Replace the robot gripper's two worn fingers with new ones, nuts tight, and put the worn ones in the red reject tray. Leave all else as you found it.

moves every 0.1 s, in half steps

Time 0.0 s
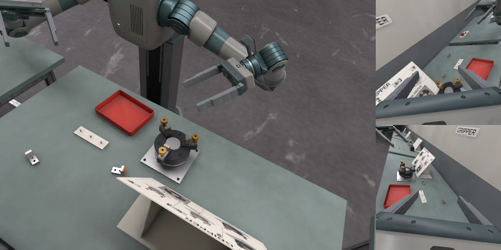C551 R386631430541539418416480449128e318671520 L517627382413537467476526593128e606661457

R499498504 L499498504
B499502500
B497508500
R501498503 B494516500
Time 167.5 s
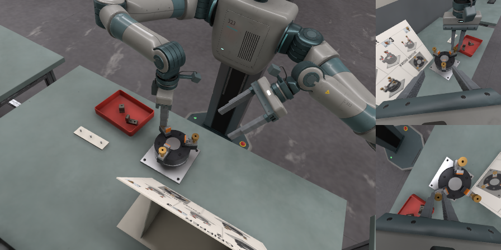C551 R499668389500600500482500402023e447608456 L546645372429569485478499598090e670630362

R499500502500648500500
R499500504500648500500
R499500504498648499500e501482503
R499500504498648499500
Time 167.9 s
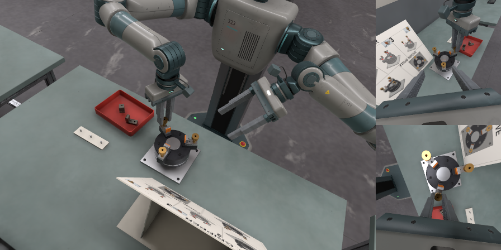C551 R499668389500600500415500448023e447606457 L546645372429569485478499598090e670630362

R499500502500648500500
R499500502500648500500
R499500502500648500500
R499500502498648499500
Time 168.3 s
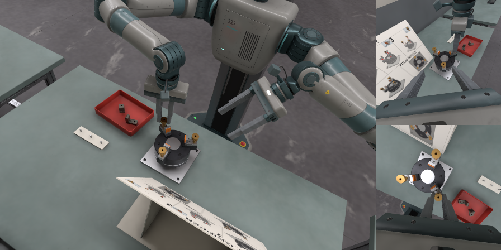C551 R499668389500600500404500528023e447603457 L546645372429569485478499598090e670630362

R499500502498648499500
R499500502498648499500e503478503
R499500502500648500500
R499500502500648500500
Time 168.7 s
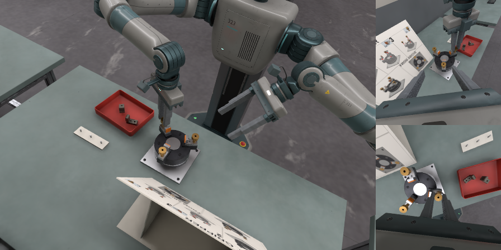C551 R499668389500600500456500590023e448600458 L546645372429569485478499598090e670630362

R499500502500648500500
R499500502498648499500
R499500502498622499500
R499500502500578500500
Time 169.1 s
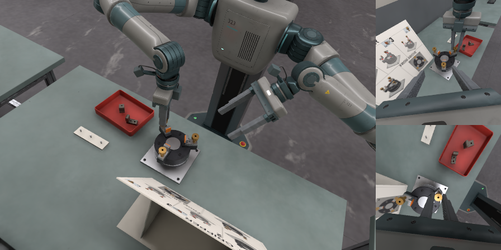C551 R499668389500600500531500595023e448597458 L546645372429569485478499598090e670630362

hold
hold
hold
hold
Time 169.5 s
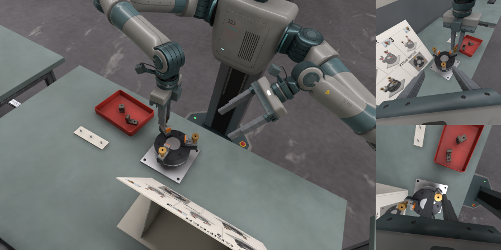C551 R499668389500600500540500592023e448596458 L546645372429569485478499598090e670630362

R499500502498500499510
hold
hold
hold
